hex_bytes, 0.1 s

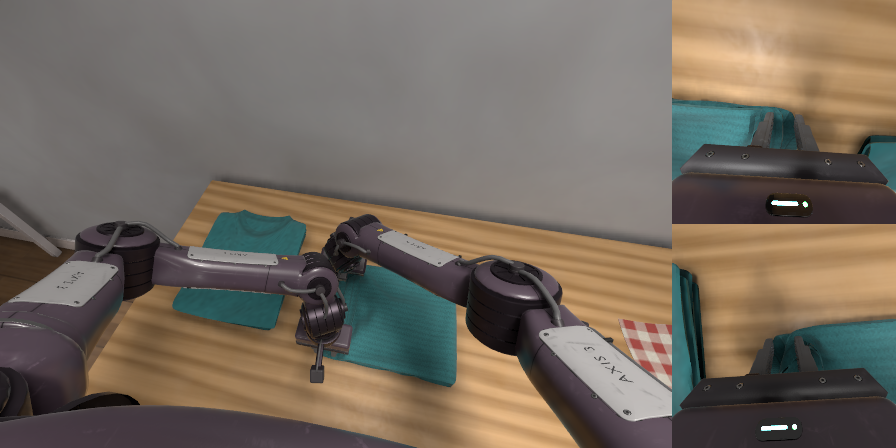R 20 747 434, 2 93 36, 98 5 -18, 30. L -24 746 219, 0 100 0, -98 0 19, 30. Base. Head 12 52. Camera 1596, 0 79 62, 100 0 0

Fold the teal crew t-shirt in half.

8037DD80783980F80DBAA7FC8287F9800800800BB0800800800800800
